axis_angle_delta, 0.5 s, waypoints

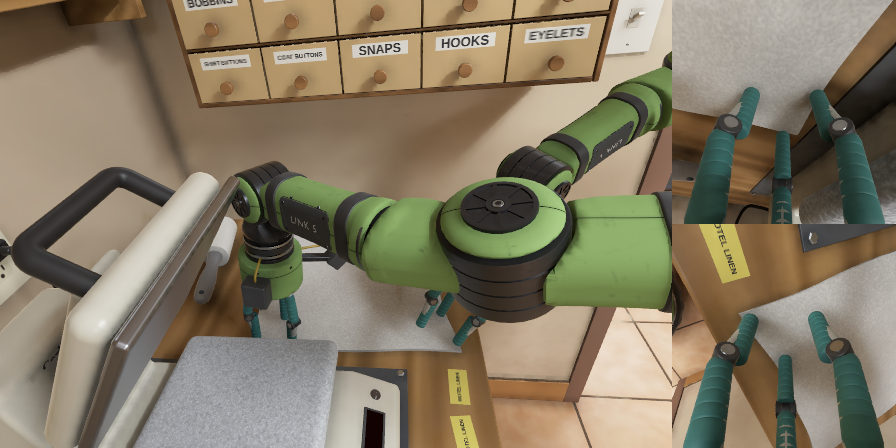R 439 289 912, 19 40 -90, 39 81 45, 50. L 600 469 905, 4 11 -99, -98 -16 -6, 50. Camera 191 610 1363, 69 -45 -56, -61 -79 -11

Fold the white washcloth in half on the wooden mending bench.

right position: 0.2 0.3 -0.7
left position: 0.0 0.1 -1.0
